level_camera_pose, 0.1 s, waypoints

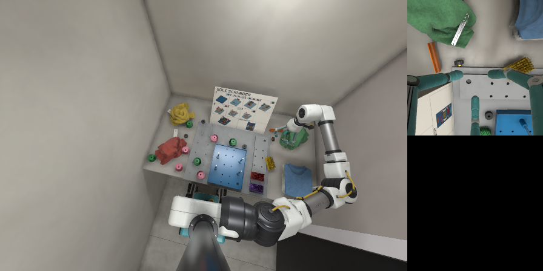R 501 963 413, -1 100 0, -67 -1 -74, 51, tips 0 -31 200, 28 16 200, -28 16 200. Base. Camera 1919, -1 92 40, 100 1 0
R625741353499600500433499426051t500500500i500500500m500500500 B500500500

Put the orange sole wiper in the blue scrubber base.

R628746361500600500448500415030t500502500i497499500m503498500 B501500500
